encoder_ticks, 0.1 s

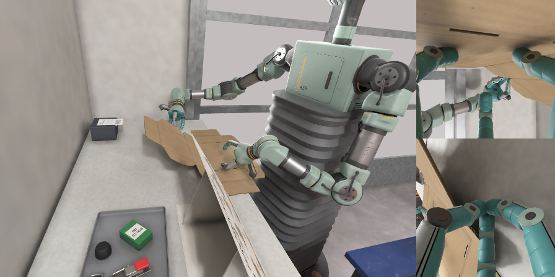R joints 19 50 -3 56 -106 101 -118, 481 -447 48, 38 75 -55, -35 -43 -83, 0, tips 0 -7 146, 7 4 147, -6 5 147. L joints 13 9 -46 111 -160 78 68, 347 -142 31, 13 -79 -60, 81 43 -39, 66, tips 0 40 146, 35 -21 146, -36 -21 147. Torso joints 466. Base. Camera 870 562 549, -45 -77 -44, -88 47 8
2267,2613,2010,2689,840,3196,709,0,0,-7,146,7,4,147,-6,5,147,2193,2145,1525,3312,228,2933,2817,66,0,40,146,35,-21,146,-36,-21,147,466,0,0,2048

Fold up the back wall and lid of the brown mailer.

2270,2565,2070,2623,868,3166,971,0,0,-3,145,3,2,144,-2,2,144,2210,2142,1509,3286,223,2951,2813,69,0,45,148,36,-20,147,-36,-21,147,466,0,0,2048
